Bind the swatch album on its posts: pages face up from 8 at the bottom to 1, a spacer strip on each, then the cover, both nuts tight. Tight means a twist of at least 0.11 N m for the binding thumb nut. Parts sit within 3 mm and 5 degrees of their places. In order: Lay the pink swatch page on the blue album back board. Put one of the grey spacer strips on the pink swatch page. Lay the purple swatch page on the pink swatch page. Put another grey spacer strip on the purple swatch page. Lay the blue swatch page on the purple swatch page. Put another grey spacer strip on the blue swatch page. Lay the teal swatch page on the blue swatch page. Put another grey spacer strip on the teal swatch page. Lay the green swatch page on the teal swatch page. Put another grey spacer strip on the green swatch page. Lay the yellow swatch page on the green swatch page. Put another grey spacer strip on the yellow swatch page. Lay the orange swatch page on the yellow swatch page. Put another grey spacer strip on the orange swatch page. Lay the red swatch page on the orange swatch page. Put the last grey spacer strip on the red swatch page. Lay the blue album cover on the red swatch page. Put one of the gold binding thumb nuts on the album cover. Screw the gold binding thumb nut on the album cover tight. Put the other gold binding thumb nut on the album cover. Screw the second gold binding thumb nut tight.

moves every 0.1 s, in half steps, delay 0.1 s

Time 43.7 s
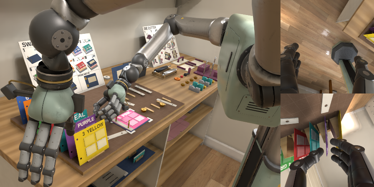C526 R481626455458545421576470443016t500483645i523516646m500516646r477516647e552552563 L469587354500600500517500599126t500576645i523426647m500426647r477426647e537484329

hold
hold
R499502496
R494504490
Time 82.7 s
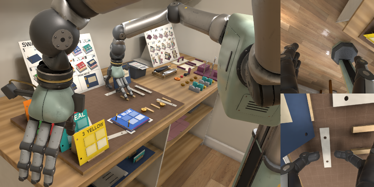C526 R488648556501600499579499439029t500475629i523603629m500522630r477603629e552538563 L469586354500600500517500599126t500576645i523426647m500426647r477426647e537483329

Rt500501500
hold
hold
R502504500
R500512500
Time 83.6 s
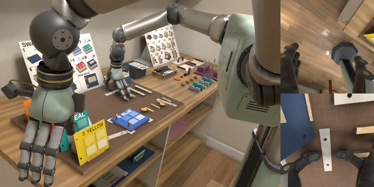C526 R488650556501600499579499439027t500477628i523603629m500521630r477603629e551540563 L469586354500600500517500599126t500576645i523426647m500426647r477426647e537483329

Rt500504500m500495500
Rt500503500m500495500
Rt500502500m500495500
Rt500502501
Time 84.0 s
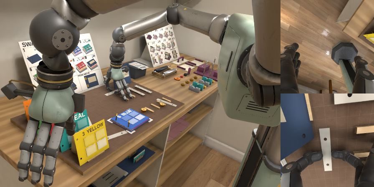C526 R488650555501600499579499439016t500482628i523603629m500515630r477603629e551540563 L469586354500600500517500599126t500576645i523426647m500426647r477426647e537483329

Rt500503501
Rt500499500m500498499
R504498499t500502498i500498502m500494497r500497502
R505492495500502500500t500503497i500494505m500491495r500494505
R506484477500514500500t500504497i500492506r500494505
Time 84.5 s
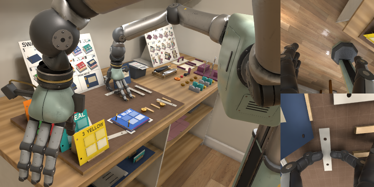C526 R488650555501600499579499439014t500482629i523602630m500514630r477601631e551540563 L469587354500600500517500599126t500576645i523426647m500426647r477426647e537483329

R510476453502526500500t500506497i500493506m500491496r500494505
R517476424502544499500i500494505r500494505
R522478396500560498500i500493505r500493505
R525480381500568500500r500493505e481500485
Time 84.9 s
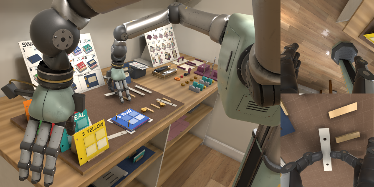C526 R491646542501600500560500420014t500482629i523594637m500513630r477594636e552539563 L469586354500600500517500599126t500576645i523426647m500426647r477426647e537483329

R526480377502570500500
R528480371502574499500r500496503
R529480375500574498500
R527478375500572500500r500499500
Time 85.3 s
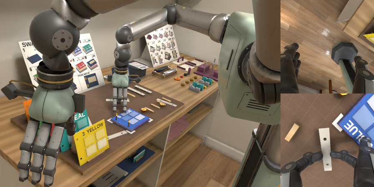C526 R496641515501600501510501401014t500482629i523584643m500513631r477588641e546539559 L469587354500600500517500599126t500576645i523426647m500426647r477426647e536483329

R526480379502572500500r500501499e442478442
R523482380502572500500e435456428
R520482394500564500500e446462429
R518488418500550500500e458476438
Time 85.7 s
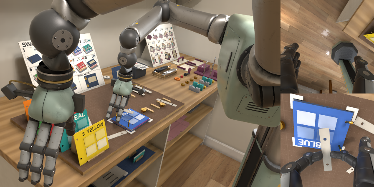C526 R501637488501600502459502409014t500482629i523584643m500513631r477584643e535536547 L469586353500600500517500599126t500576645i523426647m500426647r477426647e537484329

R514498450500532500500e473492458
R507502479498516500500
R503504497
hold
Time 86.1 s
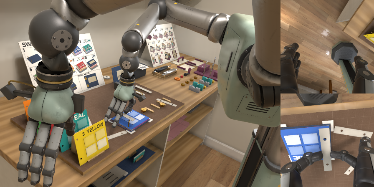C526 R503637478502600502440503420014t500482629i523584643m500513631r477584643e528533538 L469587353500600500517500599126t500576645i523426647m500426647r477426647e537483329

hold
hold
R502502500500498502500
R501506502
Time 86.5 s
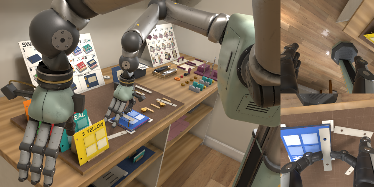C526 R503637478502600501441502420014t500482629i523584643m500513631r477584643e528533538 L469587353500600500517500599126t500576645i523426647m500426647r477426647e537483329

R501508504
R501508502
R502506500
R502504500
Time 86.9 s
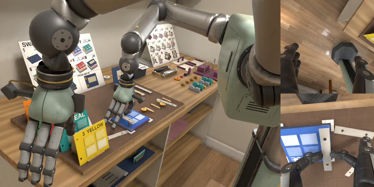C526 R503639479501600501441502419014t500482629i523584643m500513631r477584643e528534538 L469587353500600500517500599126t500576645i523426647m500426647r477426647e537483329

hold
hold
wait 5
R501506502
R501512502
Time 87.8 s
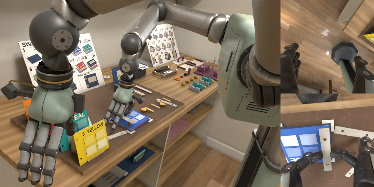C526 R503640479501600501441502419014t500482629i523584643m500513631r477584643e528535538 L469587353500600500517500599126t500576645i523426647m500426647r477426647e537483329

R501520502
R501524502
R503522503
R503524503t500503500m500496500
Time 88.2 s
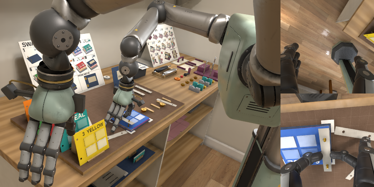C526 R503643479500600501441501419014t500481627i523584643m500513628r477584643e528537538 L470586353500600500517500599126t500576645i523426647m500426647r477426647e537483329

R503522503500500500500t500501500i500502499m500498501r500502499
Rt500500501i500501500m500500502r500501500
Rt500499500m500501500
Rt500498500
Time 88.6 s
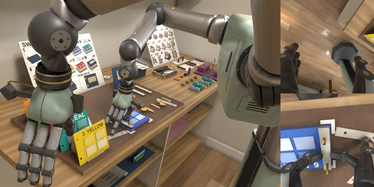C526 R503646479501600502441502419014t500481628i523584643m500513630r477585643e528539538 L469587354500600500517500599126t500576645i523426647m500426647r477426647e537484329

Rt500498500i500499500m500502500r500499500
Rt500496500i500503498m500504500r500503498
Rt500493500i500509495m500508500r500508495
Rt500492502i500513491m500510501r500513491
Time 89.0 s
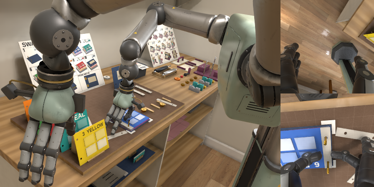C526 R503645479500600502441501419019t500479628i523585642m500516630r477585642e528539538 L469586353500600500517500599126t500576645i523426647m500426647r477426647e537483329

Rt500494501m500508501
hold
Rt500499500m500503500
Ri500510492r500504497
hold
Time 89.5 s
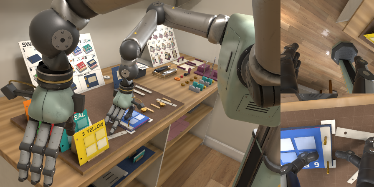C526 R503646479500600502441502419035t500472629i523593637m500525631r477594637e528539538 L469586353500600500517500599126t500576645i523426647m500426647r477426647e537483329

Rr500509492
R502490500i500504496r500507494
R502476500r500504496
R502456500i500502498r500504496
